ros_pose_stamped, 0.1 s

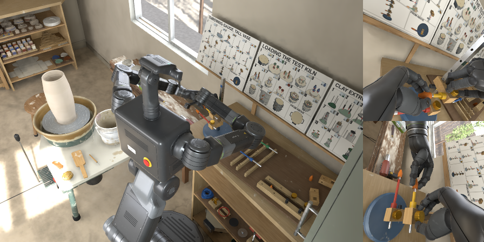R 468 53 192, 33 -31 -89, 68 74 0, 20, tips 15 28 124, 24 65 126, 6 62 125, -10 43 56, -22 41 51. L 490 141 162, -23 -90 -36, -97 25 0, 8, tips 15 -35 125, 23 -59 125, 6 -57 126, -10 -43 56, -22 -41 51. Base. Camera -613 -739 1315, 54 51 -67, 69 -72 0
right_pose: {position: {x: 0.4680, y: 0.0526, z: 0.1918}, orientation: {x: 0.353, y: 0.906, z: -0.084, w: 0.217}}
right_gripper: {position: 0.0202}
right_thumb: {thumb_x: 0.0151, thumb_y: 0.0284, thumb_z: 0.1244}
right_index: {index_x: 0.0241, index_y: 0.0649, index_z: 0.1258}
right_middle: {middle_x: 0.0060, middle_y: 0.0623, middle_z: 0.1254}
right_ring: {ring_x: -0.0101, ring_y: 0.0428, ring_z: 0.0560}
right_little: {little_x: -0.0217, little_y: 0.0415, little_z: 0.0508}
left_pose: {position: {x: 0.4904, y: 0.1407, z: 0.1619}, orientation: {x: 0.506, y: -0.652, z: 0.346, w: 0.446}}
left_gripper: {position: 0.0080}
left_thumb: {thumb_x: 0.0152, thumb_y: -0.0347, thumb_z: 0.1245}
left_index: {index_x: 0.0233, index_y: -0.0586, index_z: 0.1252}
left_middle: {middle_x: 0.0057, middle_y: -0.0569, middle_z: 0.1255}
left_ring: {ring_x: -0.0099, ring_y: -0.0426, ring_z: 0.0560}
left_little: {little_x: -0.0218, little_y: -0.0412, little_z: 0.0512}
base: {forward: 0.0000, left: 0.0000, turn_left: 0.000}

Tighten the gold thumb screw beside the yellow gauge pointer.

right_pose: {position: {x: 0.4675, y: 0.0517, z: 0.1917}, orientation: {x: 0.176, y: 0.957, z: -0.047, w: 0.227}}
right_gripper: {position: 0.0235}
right_thumb: {thumb_x: 0.0151, thumb_y: 0.0264, thumb_z: 0.1244}
right_index: {index_x: 0.0241, index_y: 0.0670, index_z: 0.1258}
right_middle: {middle_x: 0.0060, middle_y: 0.0638, middle_z: 0.1252}
right_ring: {ring_x: -0.0105, ring_y: 0.0423, ring_z: 0.0558}
right_little: {little_x: -0.0213, little_y: 0.0415, little_z: 0.0507}
left_pose: {position: {x: 0.4903, y: 0.1402, z: 0.1619}, orientation: {x: 0.507, y: -0.652, z: 0.346, w: 0.446}}
left_gripper: {position: 0.0000}
left_thumb: {thumb_x: 0.0163, thumb_y: -0.0438, thumb_z: 0.1218}
left_index: {index_x: 0.0225, index_y: -0.0548, index_z: 0.1240}
left_middle: {middle_x: 0.0057, middle_y: -0.0521, middle_z: 0.1231}
left_ring: {ring_x: -0.0102, ring_y: -0.0429, ring_z: 0.0564}
left_little: {little_x: -0.0214, little_y: -0.0412, little_z: 0.0514}
base: {forward: -0.0002, left: -0.0001, turn_left: 0.000}
